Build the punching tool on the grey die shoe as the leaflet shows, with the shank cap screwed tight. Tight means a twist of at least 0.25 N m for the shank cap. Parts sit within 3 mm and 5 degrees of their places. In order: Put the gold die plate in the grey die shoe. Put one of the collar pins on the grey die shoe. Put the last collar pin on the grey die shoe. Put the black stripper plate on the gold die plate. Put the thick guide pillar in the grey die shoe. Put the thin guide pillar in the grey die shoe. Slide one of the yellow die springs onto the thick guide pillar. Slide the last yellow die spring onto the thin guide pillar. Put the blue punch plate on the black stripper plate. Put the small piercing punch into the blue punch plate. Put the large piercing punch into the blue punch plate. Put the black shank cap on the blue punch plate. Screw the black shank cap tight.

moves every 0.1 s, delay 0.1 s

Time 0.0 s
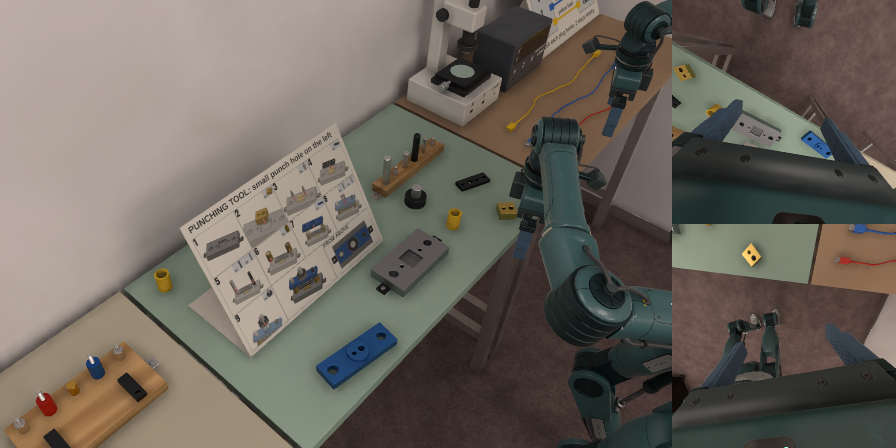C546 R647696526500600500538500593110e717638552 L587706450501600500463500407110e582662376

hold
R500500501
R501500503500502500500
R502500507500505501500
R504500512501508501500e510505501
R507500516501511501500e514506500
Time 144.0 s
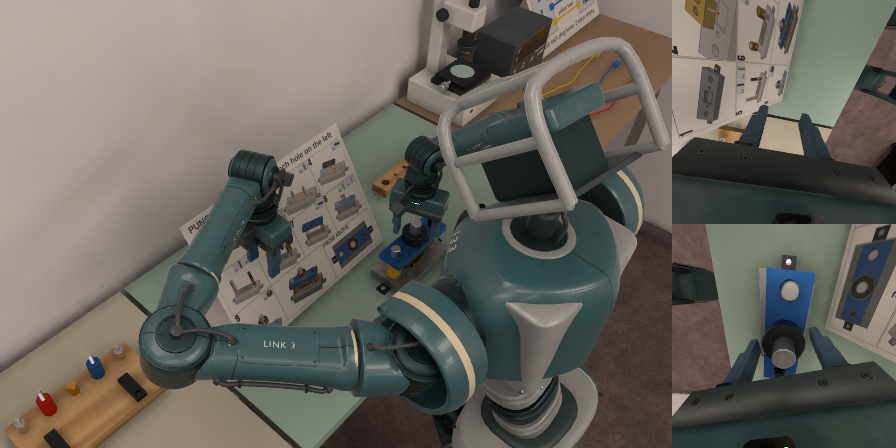C546 R544743485500600500408500540069e606697525 L469712435500600500575500434044e452666363

R500490500
R500480500
R500467500500497500500
R502458502500493500500e498473503
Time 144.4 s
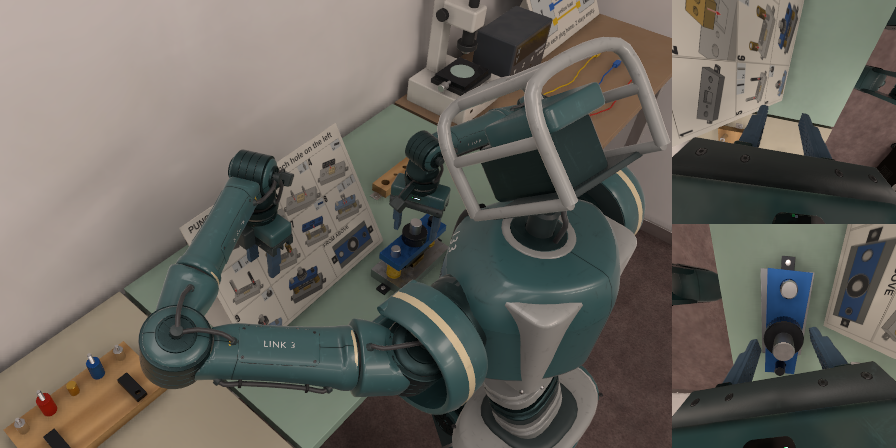C546 R544739485500600500409500541069e606695525 L469712435500600500575500434044e452666363

R510458507499488500500e511467503
R519462513499484500500e524469502
R528476519500483500500e538479499 L501500500
R533489522500484500500e545491496
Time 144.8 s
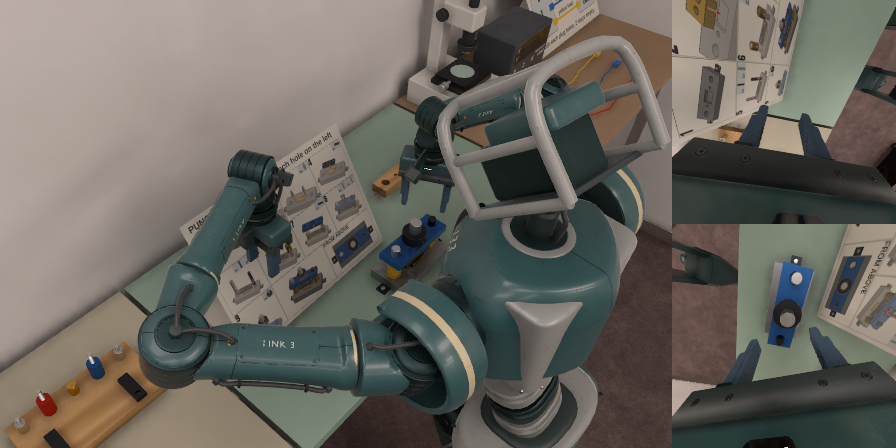C546 R548721488500600500403500525069e611682527 L469712435500600500575500434044e451666363

R530497520500486500500e541499494
R525499517500489500500
R518500512500492500500
R511500508500495499500
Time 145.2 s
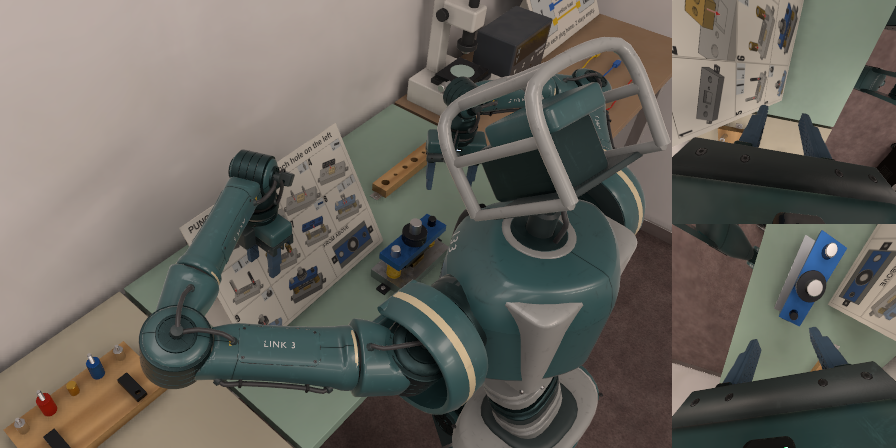C546 R561718496500600500400500503069e629680524 L470712435500600500575500434044e452666363

R505500504
hold
hold
hold
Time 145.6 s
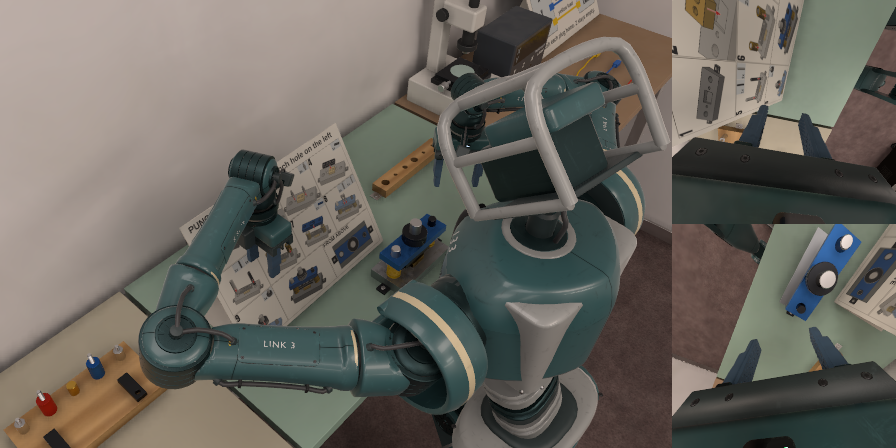C546 R564718498500600500400500499069e633681523 L469712435500600500575500434044e452666363

hold
hold
hold
hold
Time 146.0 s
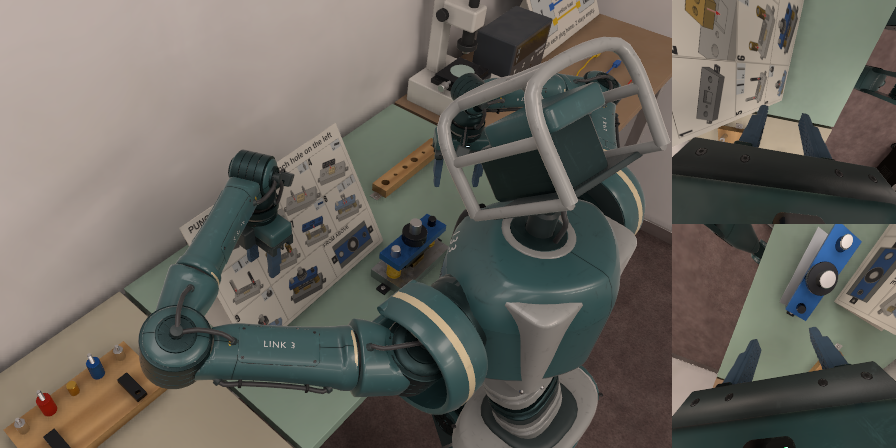C546 R564718498501600500400501499069e633681523 L470712435500600500575500434044e452666363

hold
hold
